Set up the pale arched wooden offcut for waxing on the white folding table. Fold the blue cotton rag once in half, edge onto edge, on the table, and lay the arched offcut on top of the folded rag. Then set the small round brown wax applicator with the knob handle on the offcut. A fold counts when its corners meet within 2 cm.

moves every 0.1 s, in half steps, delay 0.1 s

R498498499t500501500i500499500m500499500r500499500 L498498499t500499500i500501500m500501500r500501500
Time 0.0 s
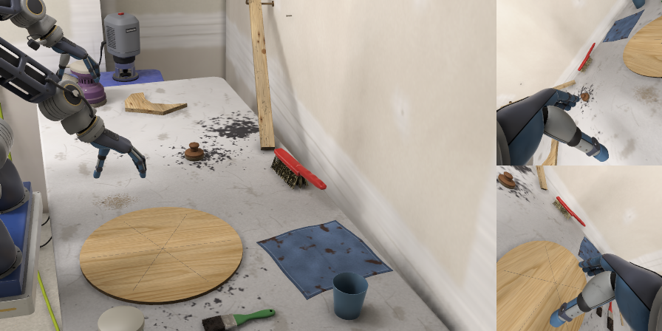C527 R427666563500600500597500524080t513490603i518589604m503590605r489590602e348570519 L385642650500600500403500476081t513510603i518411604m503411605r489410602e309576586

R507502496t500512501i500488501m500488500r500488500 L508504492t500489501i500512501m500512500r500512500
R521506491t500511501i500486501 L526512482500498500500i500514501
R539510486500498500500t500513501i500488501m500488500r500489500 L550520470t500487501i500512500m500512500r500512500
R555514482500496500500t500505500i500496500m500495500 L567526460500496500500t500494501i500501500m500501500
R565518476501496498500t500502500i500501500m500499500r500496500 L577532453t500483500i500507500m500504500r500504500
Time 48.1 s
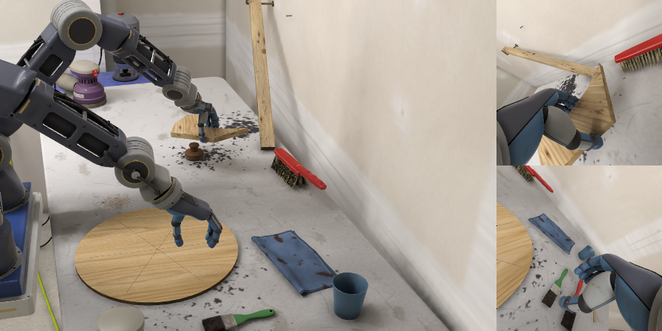C527 R475670505500600500597500524044t512511605i518567605m503568605r489568602e383579484 L474687661510599497455502411062t513497605i517422605m503423605r489424602e400592606

L544496400499512502500
L546498399500512500500
L546498400501512498500
L546498400500514500500
L544496400500512500500
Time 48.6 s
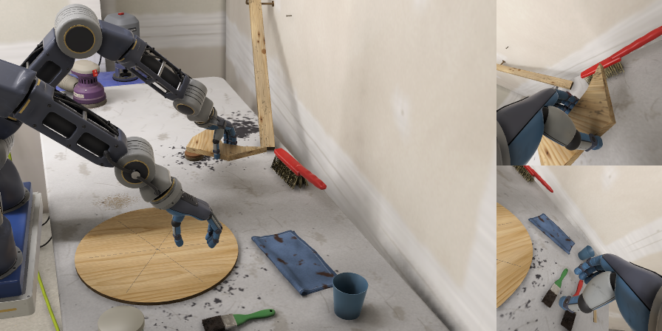C527 R475670505500600500597500524044t512511605i518567605m503568605r489568602e383579484 L487687634510599496445502416062t512497605i517422605m503423605r490424602e404593592

L546496400500512500500
L546498400500512500500
L545498402500512500500
L544498400500512500500e520520472
L544496400501512498500e520524472
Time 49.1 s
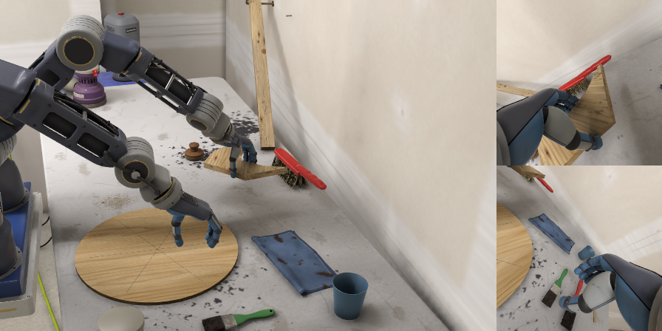C527 R475670505500600500597500524044t512511605i518567605m503568605r489568602e383579484 L499687607509599494436501423062t512497605i517422605m503423605r490424602e409597582

L546496400501514498500
L546498400500514500500
L545498402500512500500
L543498402500512500500
L543500402500512500500
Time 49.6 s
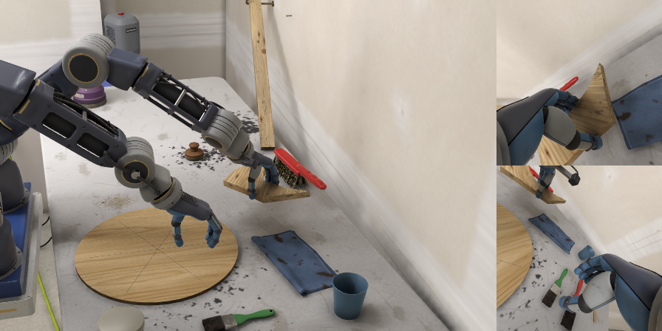C527 R475670505500600500597500524044t512511605i518567605m503568605r489568602e383579484 L512687580508599493427501431062t512497605i517422605m503423605r490424602e415604574

L542508406501512498500
L540520413501512498500
L533532424500512500500
L528542435500512500500
L524550449501510498500
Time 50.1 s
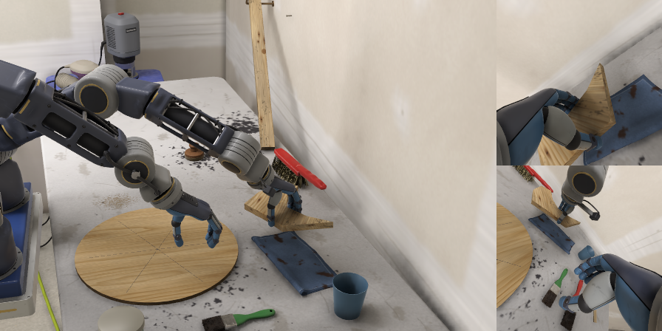C527 R475670505500600500597500524044t512511605i518567605m503568605r489568602e383579484 L523691556507599492420501440062t512497605i517422605m503423605r490424602e422619565

L520554458501510498500
L513552468500510500500
L508544477500508500500
L506528487
L501510496
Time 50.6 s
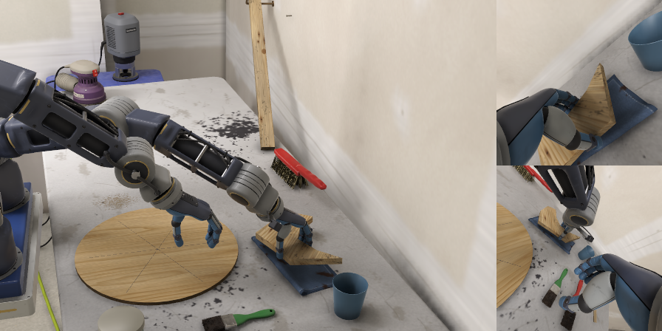C527 R475670505500600500597500524044t512511605i518567605m503568605r489568602e383579484 L528706545507599492415501447062t512497605i517422605m503423605r490424602e427634560

L498500499
Lt501466494r500506500
hold
L498502501
L498514501
